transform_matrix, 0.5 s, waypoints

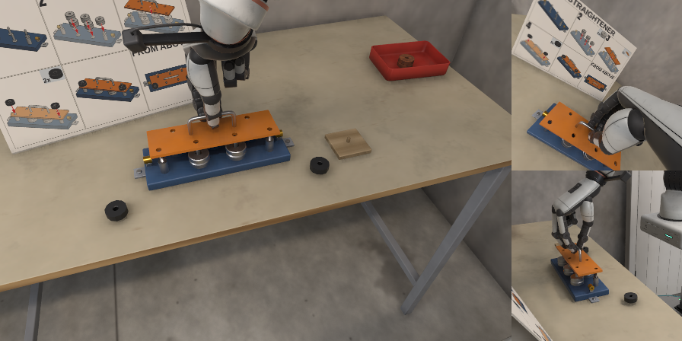R 656 241 107, -2 0 -100, 100 -9 -2, 0, tips 21 56 176, 34 76 178, 9 77 177, -14 60 79, -31 59 72. Camera 139 359 507, 65 -25 -72, -36 -93 0
matrix: 0.095 0.995 -0.017 0.656 0.995 -0.095 0.000 0.241 -0.002 -0.017 -1.000 0.107; gripper: 0.000; thumb: 0.021 0.056 0.176; index: 0.034 0.076 0.178; middle: 0.009 0.077 0.177; ring: -0.014 0.060 0.079; little: -0.031 0.059 0.072

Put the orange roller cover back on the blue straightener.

matrix: 0.095 0.995 -0.018 0.656 0.995 -0.095 0.000 0.240 -0.001 -0.018 -1.000 0.104; thumb: 0.024 0.083 0.165; index: 0.031 0.064 0.173; middle: 0.008 0.064 0.171; little: -0.030 0.059 0.073
